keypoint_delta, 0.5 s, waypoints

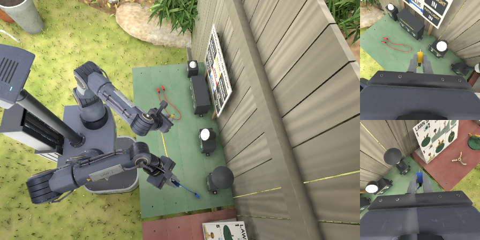R 22 900 104, 55 77 -32, -50 0 -87, 14. L -4 928 399, 45 77 46, 71 0 -70, 14. Base. Camera 1315, 4 92 39, 100 -5 0

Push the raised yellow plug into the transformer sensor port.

R500500500493500488507500512 L500500500490500510510500490 B500500500
